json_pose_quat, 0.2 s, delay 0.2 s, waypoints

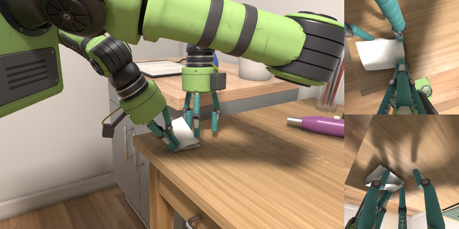R 352 -329 31, -11 -6 -99, 46 -89 1, 59. L 283 -278 15, 25 -47 -85, -58 -77 26, 2. Camera -271 -408 286, 92 22 -33, 24 -97 1
{"right": {"position": [0.352, -0.329, 0.031], "rotation": [0.017, 0.970, 0.235, -0.058], "gripper": 0.059}, "left": {"position": [0.283, -0.278, 0.015], "rotation": [0.200, 0.921, -0.272, 0.193], "gripper": 0.002}}

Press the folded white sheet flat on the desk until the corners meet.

{"right": {"position": [0.351, -0.328, 0.013], "rotation": [0.014, 0.970, 0.237, -0.057]}, "left": {"position": [0.284, -0.277, 0.012], "rotation": [0.199, 0.922, -0.271, 0.191], "gripper": 0.000}}
